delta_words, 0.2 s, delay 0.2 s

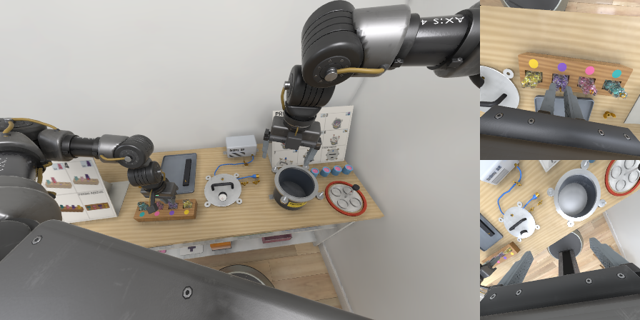R 133 354 308, 0 100 0, 97 0 -25, 110. L -291 614 296, 0 100 5, -100 0 5, 17. Base. Camera 1488, 0 77 64, 100 0 0

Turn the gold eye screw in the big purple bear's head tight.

R right 0 tipaway 0 L near 1 tipaway 0 close 17 B500500500
